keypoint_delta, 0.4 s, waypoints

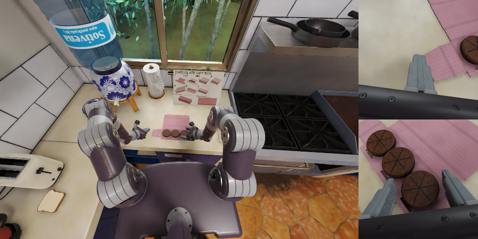R 41 831 425, -61 67 43, 57 -1 82, 78. L -242 823 447, 40 67 62, 84 0 -54, 0. Base. Camera 864, 0 83 55, 100 0 0

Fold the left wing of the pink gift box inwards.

R514474495502498517515499507 L500500500 B500500500
